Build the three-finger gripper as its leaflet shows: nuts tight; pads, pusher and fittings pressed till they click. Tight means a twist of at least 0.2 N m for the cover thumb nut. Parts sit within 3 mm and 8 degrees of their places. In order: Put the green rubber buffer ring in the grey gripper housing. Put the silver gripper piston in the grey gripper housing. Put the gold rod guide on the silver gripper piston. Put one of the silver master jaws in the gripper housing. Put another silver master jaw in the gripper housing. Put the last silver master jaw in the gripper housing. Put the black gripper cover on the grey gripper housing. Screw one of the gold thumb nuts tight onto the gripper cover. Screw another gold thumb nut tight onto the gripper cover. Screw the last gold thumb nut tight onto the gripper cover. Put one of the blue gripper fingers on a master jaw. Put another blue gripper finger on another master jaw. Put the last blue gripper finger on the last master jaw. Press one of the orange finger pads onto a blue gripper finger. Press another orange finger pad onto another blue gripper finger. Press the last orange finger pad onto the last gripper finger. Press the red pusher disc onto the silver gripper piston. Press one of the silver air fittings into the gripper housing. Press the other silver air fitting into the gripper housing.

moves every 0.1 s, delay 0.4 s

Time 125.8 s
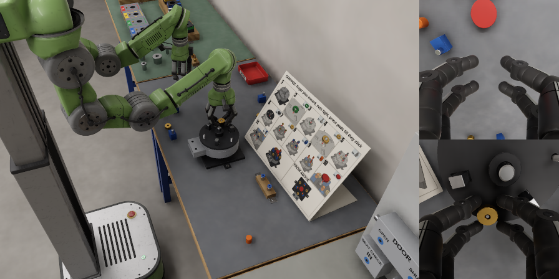C544 R508726510500600500404499472017t519484647i518517646m482517646r482484647e444680470 L469722575500600500522500598025t519521647i518480646m482479647r482521646e401687550

R499500499500458500500
R499500499500472500500
R499499500500486500500
hold
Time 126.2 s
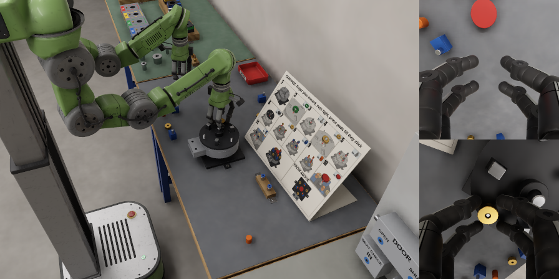C544 R507726511500600500453500412017t519484647i518516646m482517646r482484647e443677469 L469722575500600500522500598025t519521647i518480646m482479647r482521646e401687550

hold
hold
R499500499500492500500t500505500i500496500m500496500r500505500
R499500499500483500500
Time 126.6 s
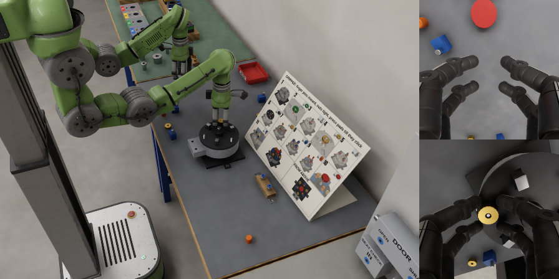C544 R507726510499600500495500400017t519484647i518517646m482517646r482484647e443675469 L469722575500600500522500598025t519521647i518480646m482479647r482521646e401687550

R499500500500471500500t500505500i500496500m500496500r500505500
R498500500500462500500t500505500i500496500m500496500r500505500
R498499500500457500500t500505500i500496500m500496500r500505500
R498499499500458500500t500505500i500501500m500496500r500505500
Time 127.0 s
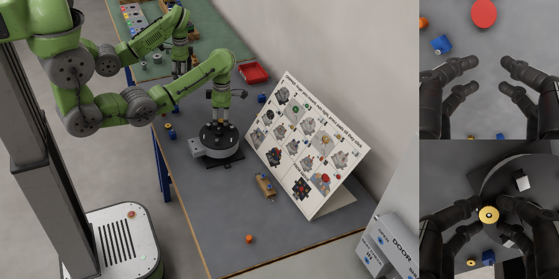C544 R507726511500600500500500400016t519484647i518516646m482516646r482484647e443675469 L469722575500600500522500598025t519521647i518480646m482479647r482521646e401687550

R498500499500464500500t500499500m500495500r500505500
R498500499500472500500i500501500m500495500r500504500
R498500499500480500500m500495500
R498499499501490500500t499505499i500495498m500496498r500505498
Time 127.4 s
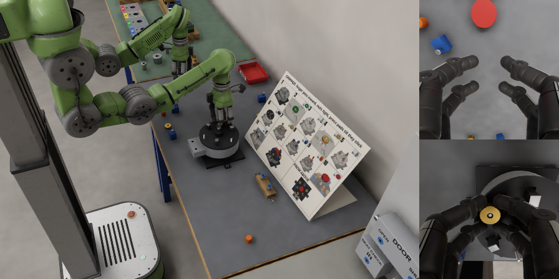C544 R507726511500600499547500412005t519491647i518513647m482511646r482490647e443673469 L469722575500600500522500598025t519521647i518480646m482479647r482521646e401687550

R499499499501506500500t499510496i500487495m500490494r500512494
R500499499500523500500
R500500499500539500500t500507497i500489496m500491496r500510495
R499500499500551500500t500507497i500490496m500489495r500511494
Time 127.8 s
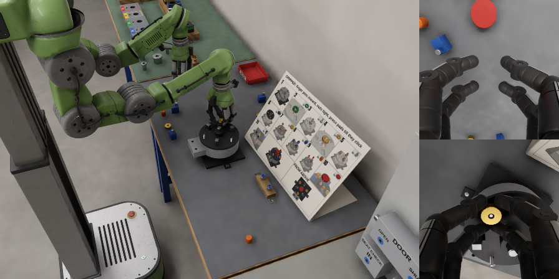C544 R507726511500600499580500440008t519491647i518515647m482508647r482494647e443671469 L469722575500600500522500598025t519521647i518480646m482479647r482521646e401687550

R498499498500557500500t500508496i500490495m500487494r500513493
R497499498500558500500t500509496i500488494m500485493r500515492
R497499499500558500500t500510495i500486493m500483492r500517491
R497499499500558500500t499511495i500485493m500482491r500518490
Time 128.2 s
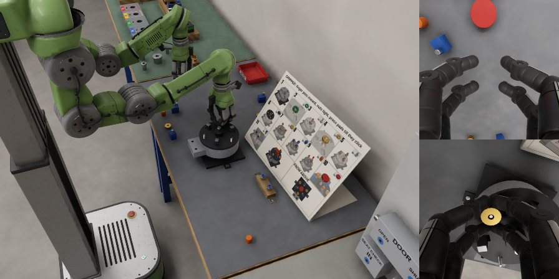C544 R507726511500600500561500421000t519496645i518509645m482507646r482496646e443673469 L469722575500600500522500598025t519521647i518480646m482479647r482521646e401687550

R497499499500559500500
R496499499500559500500i500485493m500482491
R496499500500558500500t499510495m500481491r500519490
R497500500500558500500
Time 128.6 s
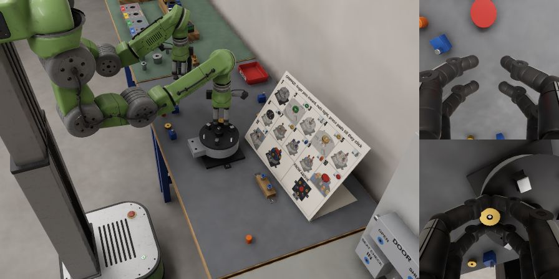C544 R508727511500600500485500401000t519496645i518508645m482507646r482496646e443676469 L469722575500600500522500598025t519521647i518480646m482479647r482521646e401687550

R497500500500558501500
R497500499500558501500i500486493
R498499499500558500500
R499499499500558500500
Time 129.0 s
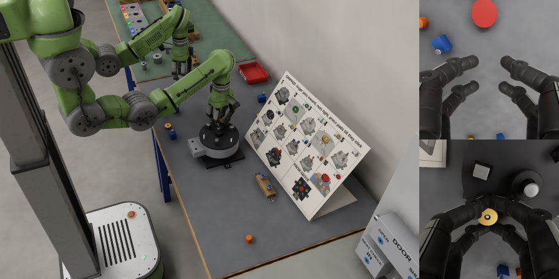C544 R507726510500600500417500444000t519497646i518506644m482506646r482496646e443680469 L469721575500600500522500598025t519521647i518480646m482479647r482521646e401687550

R499499498500558500500
R500500497500558500500
R499500497500558500500
R498499497500558500500t499512494m500481490
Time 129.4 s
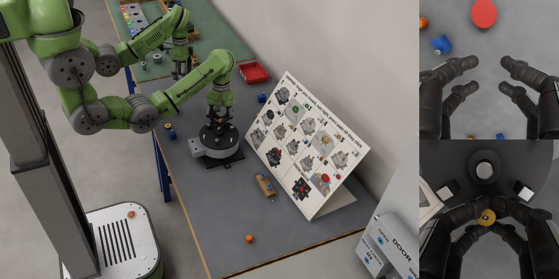C544 R507726511500600500402500522000t519496646i518507645m482506646r482496646e444683469 L469722575500600500522500598025t519521647i518480646m482479647r482521646e401687550

R497499497500557500500r500518490
R497499498500557500500
R496499498500558500500
R496499499500558500500e502502501
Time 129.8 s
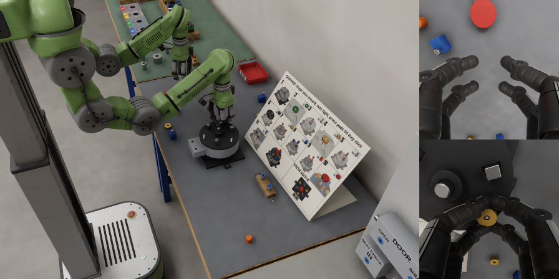C544 R508727511501600500449500586000t519496646i518507645m482506646r482497645e445686470 L469722575500600500522500598025t519521647i518480646m482479647r482521646e401687550

R496499499501558500500e502500500
R496499500501557500500e502500500
R497499500500557500500e502499500
R497499500500557500500
